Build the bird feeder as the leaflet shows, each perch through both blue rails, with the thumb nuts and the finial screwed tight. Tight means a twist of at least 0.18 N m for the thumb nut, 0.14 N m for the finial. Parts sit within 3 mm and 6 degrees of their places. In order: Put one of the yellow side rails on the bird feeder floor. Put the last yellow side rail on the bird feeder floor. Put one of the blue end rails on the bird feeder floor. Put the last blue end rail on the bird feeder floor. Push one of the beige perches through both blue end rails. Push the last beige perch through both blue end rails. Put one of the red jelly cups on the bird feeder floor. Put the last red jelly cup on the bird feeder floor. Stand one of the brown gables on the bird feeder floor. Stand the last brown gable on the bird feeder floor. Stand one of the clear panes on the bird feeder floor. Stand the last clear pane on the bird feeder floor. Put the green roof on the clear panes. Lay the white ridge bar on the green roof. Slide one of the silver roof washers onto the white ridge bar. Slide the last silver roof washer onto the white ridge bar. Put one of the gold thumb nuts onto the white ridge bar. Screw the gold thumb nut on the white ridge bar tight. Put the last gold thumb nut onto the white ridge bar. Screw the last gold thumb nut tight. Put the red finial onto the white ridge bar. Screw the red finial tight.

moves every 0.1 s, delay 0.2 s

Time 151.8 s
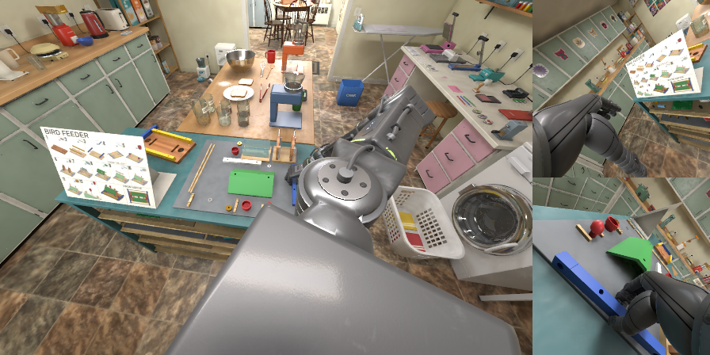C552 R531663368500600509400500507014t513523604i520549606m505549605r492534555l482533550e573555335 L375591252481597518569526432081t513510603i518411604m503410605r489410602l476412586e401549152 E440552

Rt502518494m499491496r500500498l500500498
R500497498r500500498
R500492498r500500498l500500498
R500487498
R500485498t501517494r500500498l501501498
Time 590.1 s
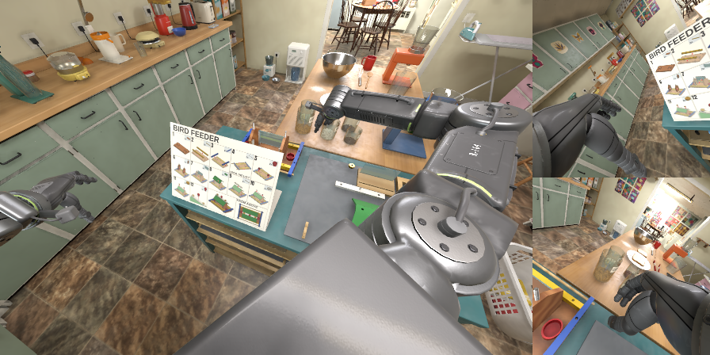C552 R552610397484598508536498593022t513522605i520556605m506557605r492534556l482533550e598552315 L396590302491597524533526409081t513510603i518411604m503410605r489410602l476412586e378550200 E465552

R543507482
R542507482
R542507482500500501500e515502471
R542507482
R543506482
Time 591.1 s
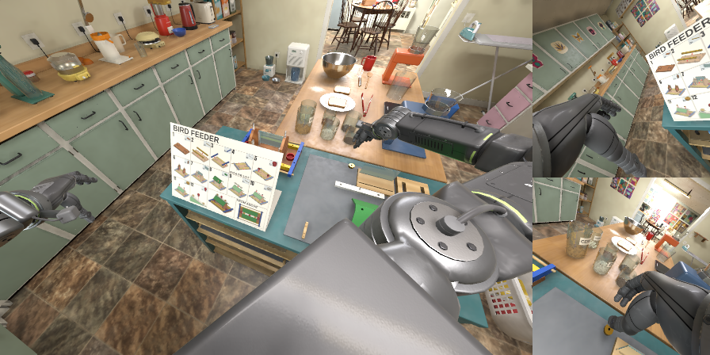C552 R590618383482598508536499593022t513522605i520556605m506557605r492534556l482533550e613552290 L396590302491597524533526409081t513510603i518411604m503410605r489410602l476412586e377550200 E465552

R541505482
R539505482
R531509485501500501500
R523513488
R518516491500500500500e501504497
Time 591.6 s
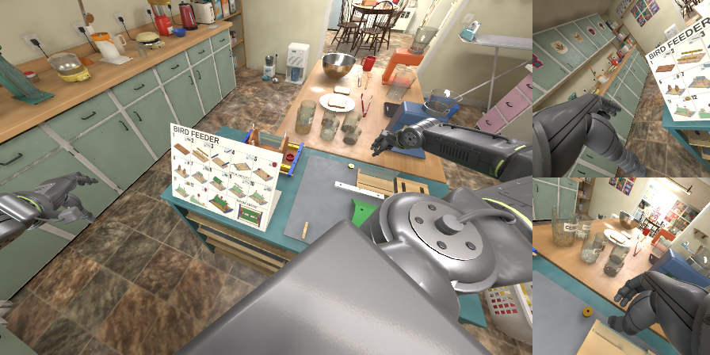C552 R608621376481598507536500593022t513522605i520556605m506557605r492534556l482533550e615552281 L396591302491597524533526409081t513510603i518411604m503410605r489410602l476412586e377550201 E465552

R517517492
R516516493
R515515493
R513513494
R510510495
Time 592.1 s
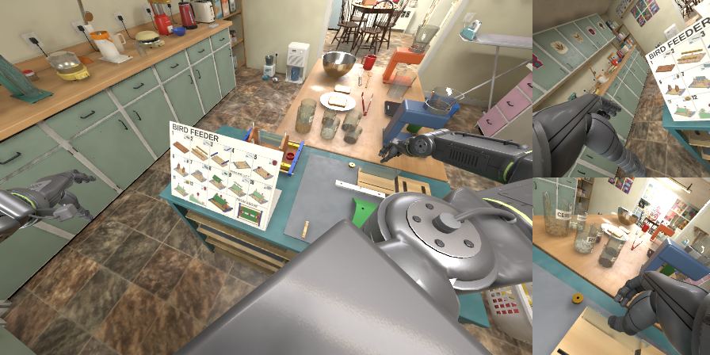C552 R616627373480598507535500594022t513522605i520556605m506557605r492534556l482533550e615551280 L396589302491597524533526409081t513510603i518411604m503410605r489410602l476412586e377549200 E465552

R506505497
hold
hold
hold
hold
hold
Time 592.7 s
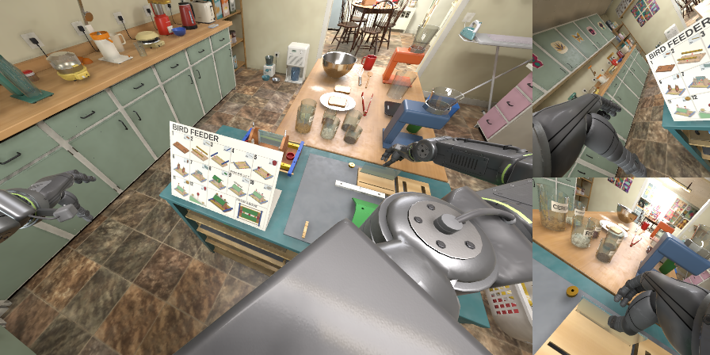C552 R619630371480598507536500593022t513522605i520556605m506557605r492534556l482533550e615552280 L395589302491597524533526409081t513510603i518411604m503410605r489410602l476412586e377549200 E465552

hold
hold
hold
R499499499
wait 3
R499500499
R499502499
R499506499
R500509499
R499510498
R499510498
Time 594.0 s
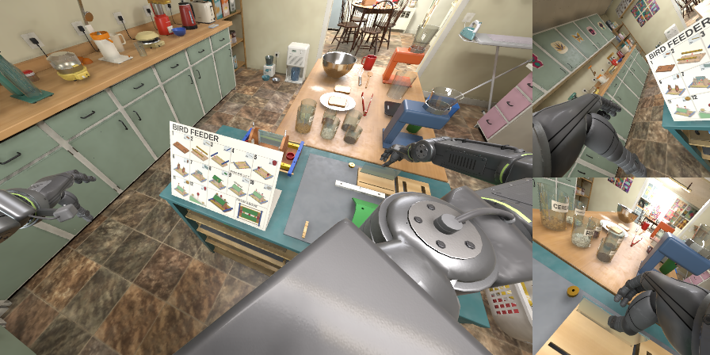C552 R619631372480598507535500593022t513522605i520556605m506557605r492534556l482533550e615552281 L395589302491597524533526409081t513510603i518411604m503410605r489410602l476412586e377549201 E465552

R500510498
R500510498
R500510498
R500510498
R500508499
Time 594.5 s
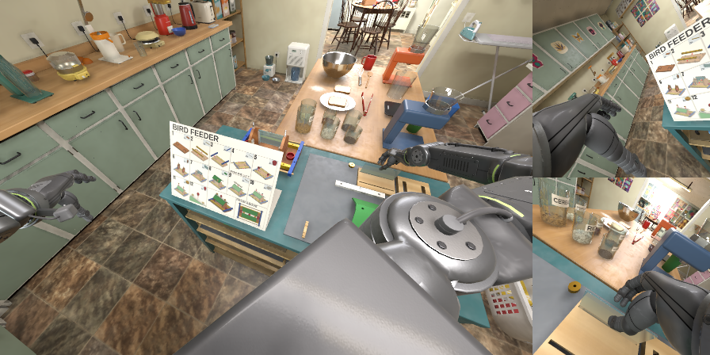C552 R619637372480598507536500593022t513522605i520556605m506557605r492534556l482533550e614554284 L395589302491597524533526409081t513510603i518411604m503410605r489410602l476412586e377549200 E465552

R500505499
R499503499
hold
hold
hold
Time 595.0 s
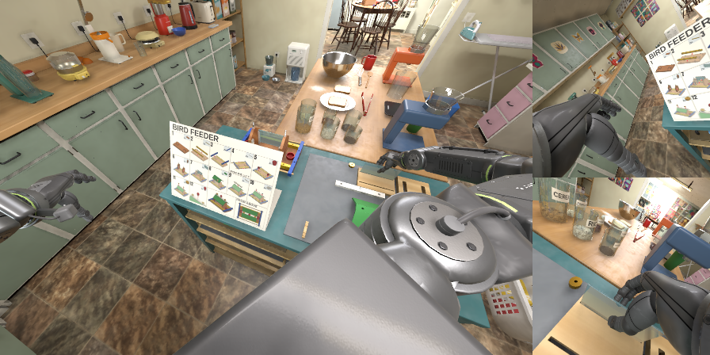C552 R619640371480598507536500593022t513522605i520556605m506557605r492534556l482533550e614554285 L395589302491597524533526409081t513510603i518411604m503410605r489410602l476412586e377549200 E465552

Rt500503500i500498500m500497500
Rt500505500i500496500m500495500
Rt500505500i500495500
Rt500505500i500495500m500495500
Rt500505500i500495500m500495500
Rt500505500i500495500m500495500
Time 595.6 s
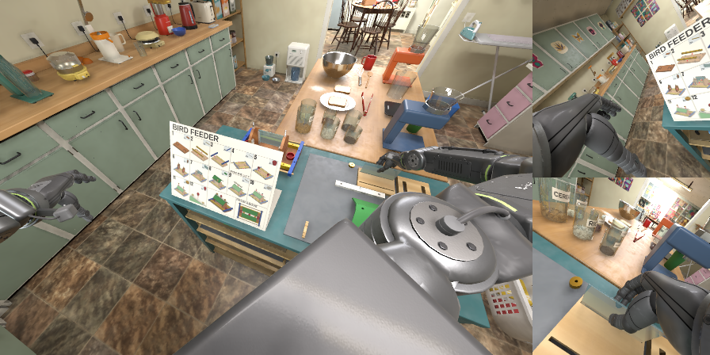C552 R619640371480598507536500593014t513526605i520553605m506553605r492534556l482533550e614554286 L395589302491597524533526409081t513510603i518411604m503410605r489410602l476412586e377549200 E465552

Rt500505500i500495500m500495500
Rt500505500i500495500m500495500
Rt500505500i500495500m500495500
Rt500504498i499498499m500498499
Rt501511495i498496497m499496497r500500498l501500498
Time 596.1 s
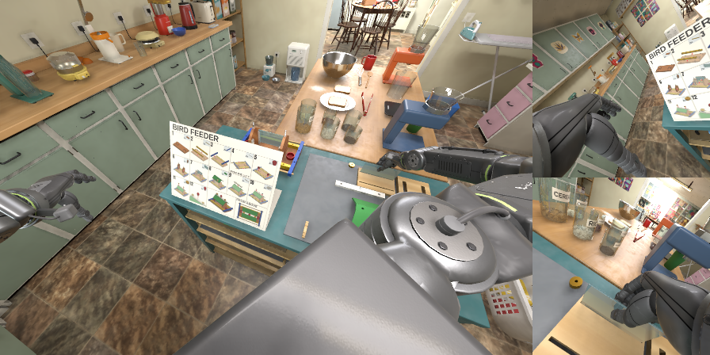C552 R619640371480598507536500593001t513532605i520546606m506546606r492534556l482533550e614554286 L395589302491597524533526409081t513510603i518411604m503410605r489410602l476412586e377549200 E465552

R500499499t502517492i498494496m499494495
Rt502518493i498493497m499493496r500500497
Rt502516493l501500498
Ri498492497r500500498
Rm499492496r500500498l500500498
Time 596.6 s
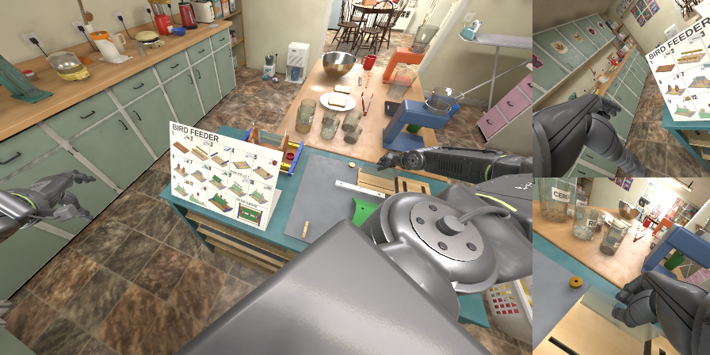C552 R619640371480598507536500593000t513535604i520545605m505545605r492534554l482533548e614554286 L395589302491597524533526409081t513510603i518411604m503410605r489410602l476412586e377549200 E465552

Rt502515494r500500498l500500498
hold
Rr500500498l500500498
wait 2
R500497498r500501498l500501499
R500496498
R500494498
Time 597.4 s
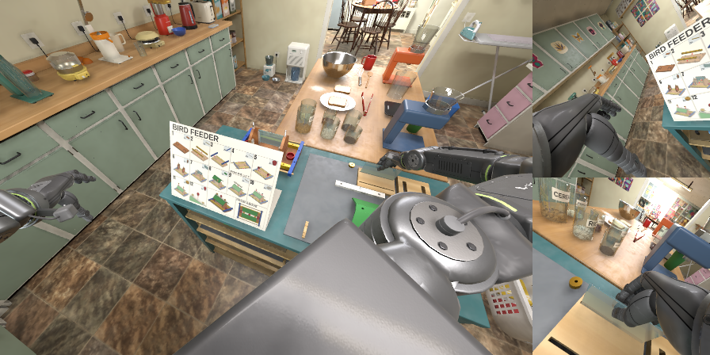C552 R619640371480598507536500593000t512535604i519545605m504545605r492534549l482533544e614554286 L395589302491597524533526409081t513510603i518411604m503410605r489410602l476412586e377549200 E465552

R500493499
R499492499
R499492499t502515494r499501499l500501499
R499491499
R499491498
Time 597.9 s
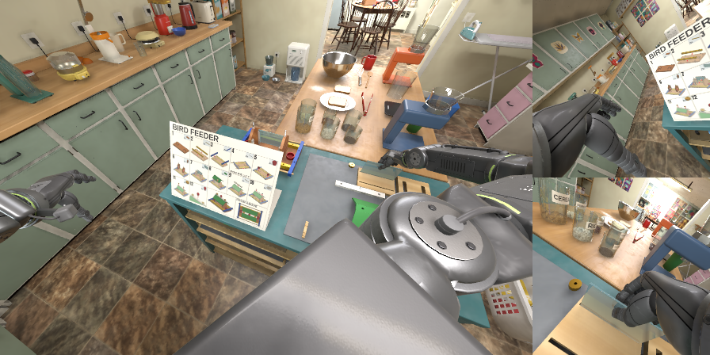C552 R619638371480598508536500593000t512535604i519545605m504545605r492535548l482534544e614554284 L395589302491597524533526409081t513510603i518411604m503410605r489410602l476412586e377549200 E465552

R499486498
R498481498
R496477499
R495477500
R495476500e502497490
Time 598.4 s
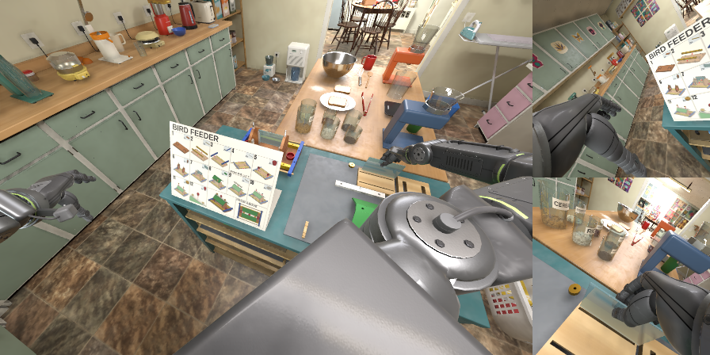C552 R618632371480598507536500593000t512535604i519545605m504545605r491535547l482535543e615552282 L395589302491597524533526409081t513510603i518411604m503410605r489410602l476412586e377549200 E465552

R496476499
R497479498
R498484497
hold
Rt501515493r500501500
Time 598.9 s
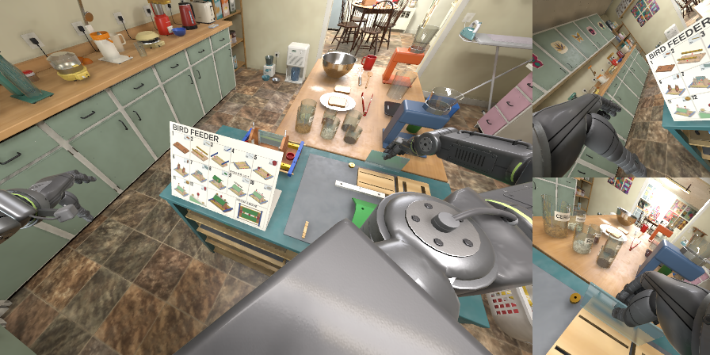C552 R617623371481598507536500593000t512535604i519545605m504545605r491535547l482535543e616550278 L395589302491597524533526409081t513510603i518411604m503410605r489410602l476412586e377549200 E465552

hold
hold
hold
hold
hold
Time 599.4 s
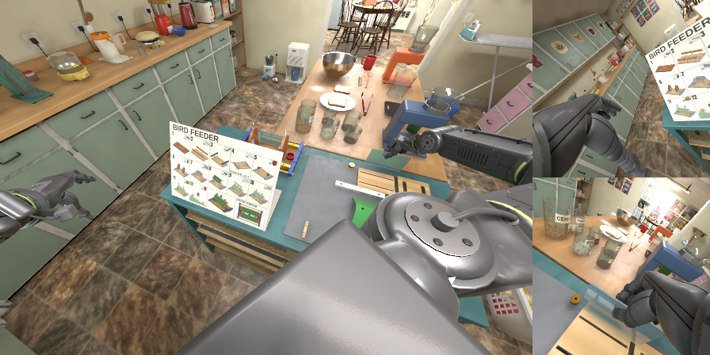C552 R616622371480598507536500593000t512535604i519545605m504545605r491536547l482535543e616550277 L395589302491597524533526409081t513510603i518411604m503410605r489410602l476412586e377549200 E465552

R492497500
R484495501501500500500
R472493502
R464491503502500499500
R459489503
R457489504502500499500t500514494e500506504
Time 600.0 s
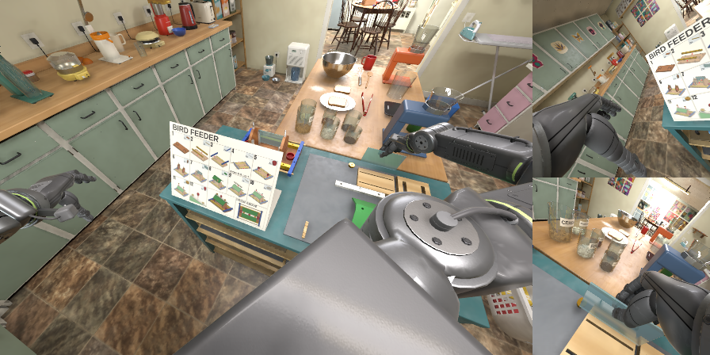C552 R610620372481598508536499593000t512535604i519545605m504545605r491536547l482535543e616549277 L395589303491597524533526409081t513510603i518411604m503410605r489410602l476412586e377549201 E465552

R455489503502501499500
R454489503
R453488502502500499500
R453488502
R454488502502500499500
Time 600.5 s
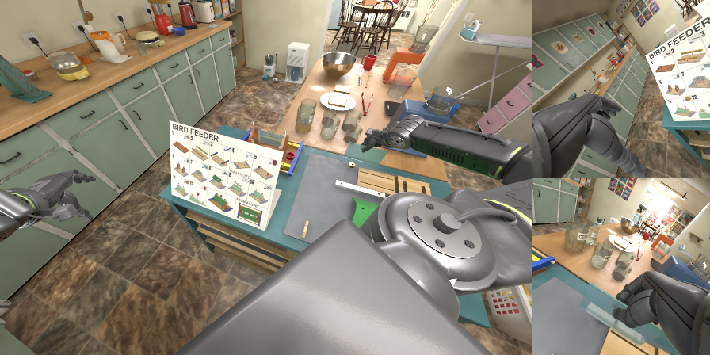C552 R591615374483598511537496593000t512535604i519545605m504545605r491536547l482535543e616550279 L395588302491597524533526409081t513510603i518411604m503410605r489410602l476412586e377549201 E465552

R455489503
R456489504502501499500
R456489505
R455492508
R454495511
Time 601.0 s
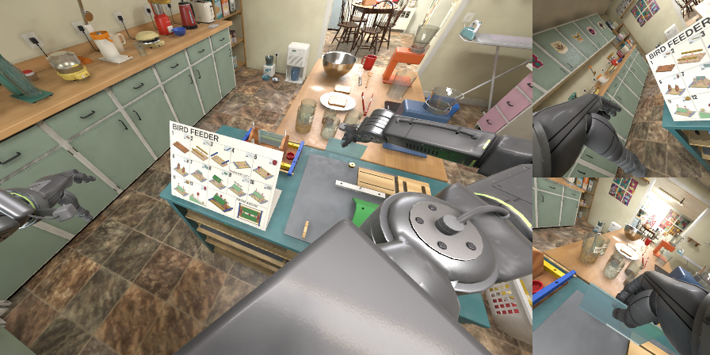C552 R571611376484598514537493593000t512535604i519545605m504545605r491536547l482535543e613551287 L396588302491597524533526409081t513510603i518411604m503410605r489410602l476412586e377549200 E465552

R454497514
R454498515
R453499515
R453499515
R454499516
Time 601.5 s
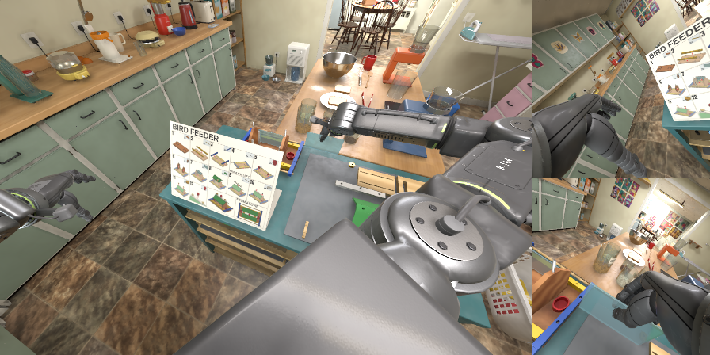C552 R550609382484598514537493593000t511535604i519545605m504545605r491536547l482535543e606552303 L396588302491597524533526409081t513510603i518411604m503410605r489410602l476412586e378549200 E465552

R455498517
R457498517e466497535
R457498517
R457499516
R456500515
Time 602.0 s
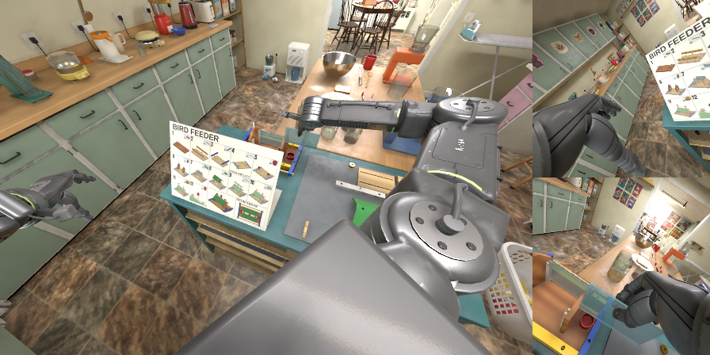C552 R530610390485598513537493593000t511535604i519545605m504545605r491536547l482535543e593552320 L396589302491597524533526409081t513510603i518411604m503410605r489410602l476412586e378549200 E465552

R456500514e460498526
R457500514
R463499512
R470498510
R476498508
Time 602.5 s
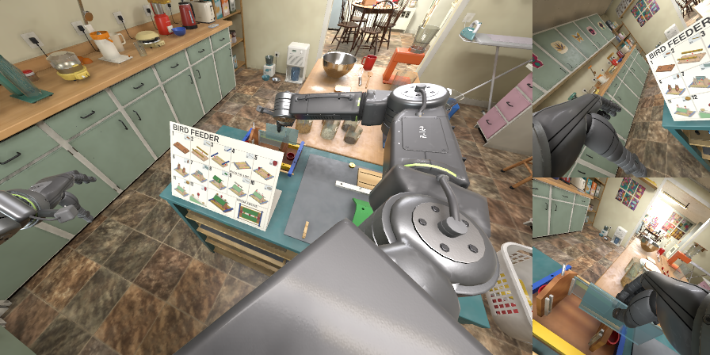C552 R511610397485598513537493593000t511535603i519545605m504545605r491536547l482535543e576551331 L396589302491597524533526409081t513510603i518411604m503410605r489410602l476412586e378549200 E465552

R478498507
R478499506
R480500505
R486501503
R493503501
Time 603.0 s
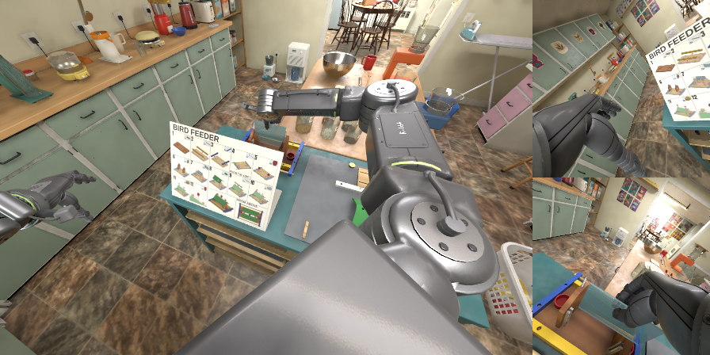C552 R500610401485598514537493593000t511535603i519545605m504545605r491536547l482535543e564552336 L396589302491597524533526409081t513510603i518411604m503410605r489410602l476412586e378549200 E465552

R499504500
R501504499
R501505499t502513495i499491497
R500505499
R500504499
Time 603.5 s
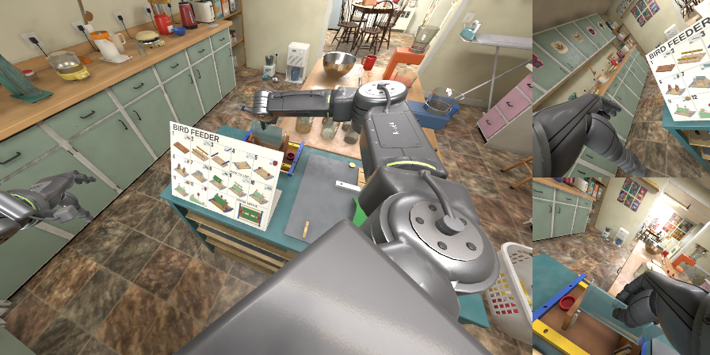C552 R497612402484598514537493593000t511535603i519545605m504545605r491536547l482535543e561553337 L396589302491597524533526409081t513510603i518411604m503410605r489410602l476412586e378549200 E465552

R500502499
hold
hold
R501499498
hold
hold
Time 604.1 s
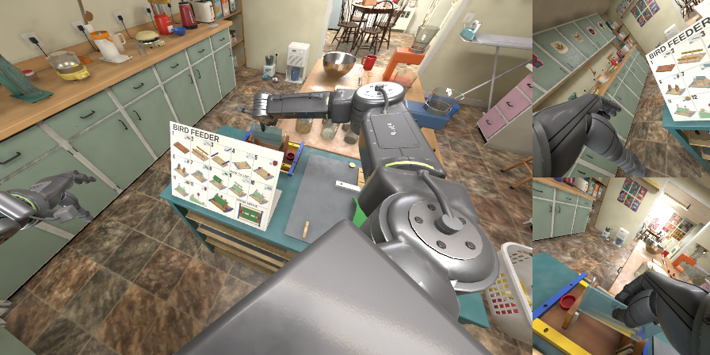C552 R497613402484598514537493593000t512534604i520544605m504545605r491536547l482535543e560554337 L396589302491597524533526409081t513510603i518411604m503410605r489410602l476412586e378549200 E465552

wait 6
R501499499
hold
hold
hold
R501500499501501500500
R501500498501502500500
R501500498501504500500
R500499498501504501500
R500499498501504501500
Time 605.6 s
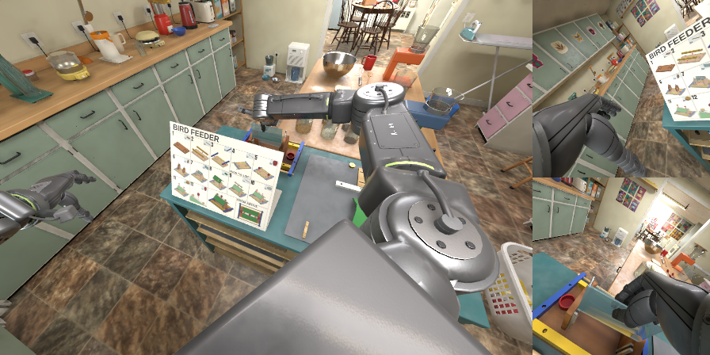C552 R497614402485598515539492592000t512534604i520544605m504545605r491536547l482535543e560554337 L396589302491597524533526409081t513510603i518411604m503410605r489410602l476412586e378549200 E465552

R500499498501504501500
R501500498501504500500
R501501499
R501502499e496498501
R501503499
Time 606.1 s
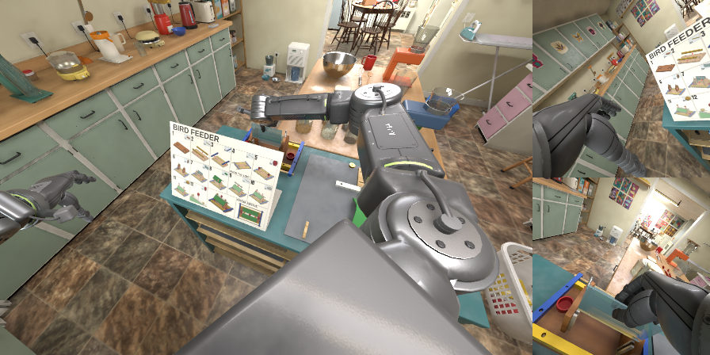C552 R497614401485597517544491589000t512534604i520544605m504545605r491536547l482535543e559554338 L396589302491597524533526409081t513510603i518411604m503410605r489410602l476412586e378549200 E465552

R501503499t503515495i498492496
R501504499
R500504499
R500504499
R500504499
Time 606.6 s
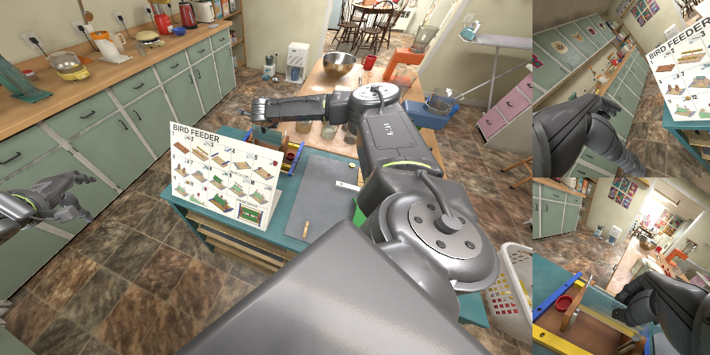C552 R498616401485597517545491589000t512534604i520544605m504545605r491536547l482535543e559554338 L396589302491597524533526409081t513510603i518411604m503410605r489410602l476412586e378549200 E465552

hold
R500502499
hold
hold
R501499499
